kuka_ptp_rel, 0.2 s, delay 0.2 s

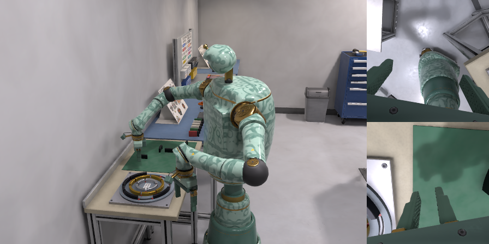R joints 70 60 -94 94 98 -80 70, 433 -361 919, 1 0 -100, -16 -99 0, 25. L joints 56 69 -65 129 108 -109 108, 337 297 1023, 0 0 -100, 27 -96 0, 110. Torso joints 436. Base. Camera 634 1437 1804, -24 -91 -35, -96 26 -3

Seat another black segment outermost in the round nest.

R: PTP_REL {A1 -1.29, A2 3.85, A3 0.84, A4 -2.46, A5 1.55, A6 1.97, A7 -0.66}
